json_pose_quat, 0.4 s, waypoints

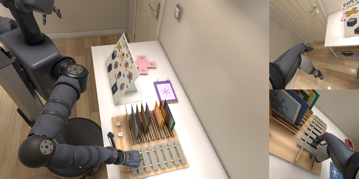R 82 -566 41, 3 -2 -100, 81 -58 3, 31, tips 15 24 124, 24 70 126, 6 70 125, -10 40 66, -21 39 60. L 317 374 343, 0 0 -100, -100 0 0, 96, tips 15 12 123, 21 -106 124, 4 -106 125, -13 -107 122, -28 -104 102. Base. Camera -168 -729 1002, 50 38 -78, 66 -75 6
{"right": {"position": [0.082, -0.566, 0.041], "rotation": [0.016, 0.889, 0.458, 0.006], "gripper": 0.031, "thumb": [0.015, 0.024, 0.124], "index": [0.024, 0.070, 0.126], "middle": [0.006, 0.070, 0.125], "ring": [-0.010, 0.040, 0.066], "little": [-0.021, 0.039, 0.060]}, "left": {"position": [0.317, 0.374, 0.343], "rotation": [0.000, -0.707, 0.707, 0.000], "gripper": 0.096, "thumb": [0.015, 0.012, 0.123], "index": [0.021, -0.106, 0.124], "middle": [0.004, -0.106, 0.125], "ring": [-0.013, -0.107, 0.122], "little": [-0.028, -0.104, 0.102]}, "base": [0.000, 0.000, 0.000]}

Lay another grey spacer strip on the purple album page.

{"right": {"position": [0.082, -0.566, 0.033], "index": [0.024, 0.070, 0.125], "ring": [-0.010, 0.041, 0.066]}, "left": {"position": [0.318, 0.374, 0.343]}, "base": [0.000, 0.000, -0.001]}
